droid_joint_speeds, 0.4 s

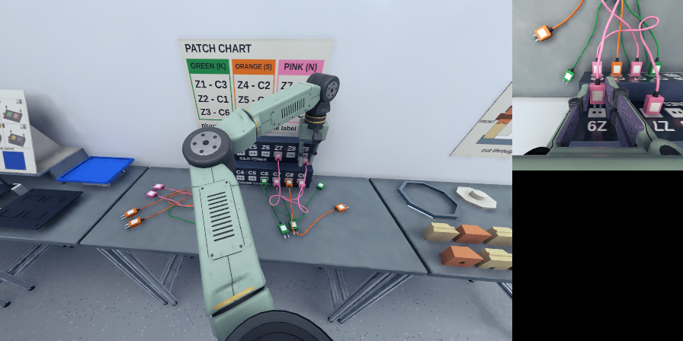R joints -43 109 80 80 73 102 127, 786 6 998, 0 0 -100, -22 98 0, 24. Torso joints 618. Base. Camera 238 26 1360, 75 23 -62, 30 -95 0

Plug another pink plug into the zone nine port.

[0.08, -0.01, 0.04, -0.16, 0.04, 0.01, 0.09, 1.00, 0.000, 0.000, 0.000, 0.000]
